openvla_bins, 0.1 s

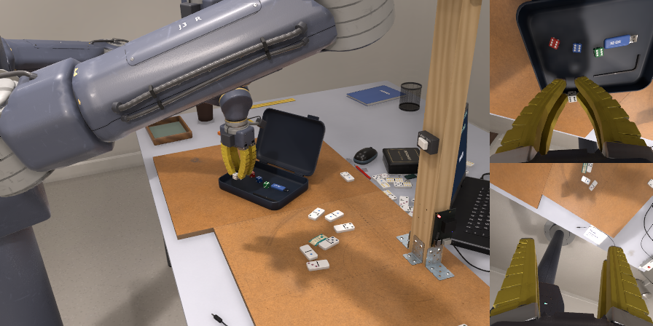R -56 -153 905, 6 89 46, 65 31 -69, 110. L -14 31 1448, 6 88 46, 74 27 -62, 13. Camera 1503, -6 -89 -46

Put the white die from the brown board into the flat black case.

128 128 128 128 128 128 255 129 134 131 128 128 128 17
